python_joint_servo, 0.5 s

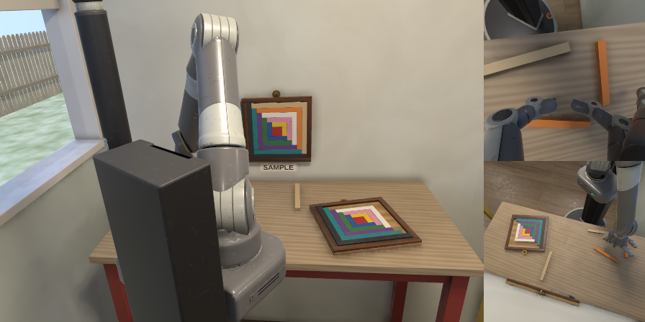R joints -40 32 23 122 -11 35 -60, 235 408 911, -17 7 -98, -38 92 13, 22, tips 0 -24 158, 30 124 157, 0 21 160, -30 124 157. Torso joints 806. Base. Camera -383 -481 1573, 66 63 -40, 67 -74 -6
arm.servo_j([-0.692, 0.552, 0.408, 2.127, -0.199, 0.611, -1.047])
arm.gripper.move(0.022)
arm.move_thumb(0.000, -0.024, 0.158)
arm.move_index(0.030, 0.124, 0.157)
arm.move_middle(0.000, 0.021, 0.160)
arm.move_ring(-0.030, 0.124, 0.157)
torso.move(0.806)
base.move(0.000, 0.000, 0.000)

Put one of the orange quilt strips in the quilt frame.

arm.servo_j([-0.904, 0.668, 0.412, 1.988, -0.239, 0.638, -1.039])
arm.move_thumb(0.000, -0.023, 0.158)
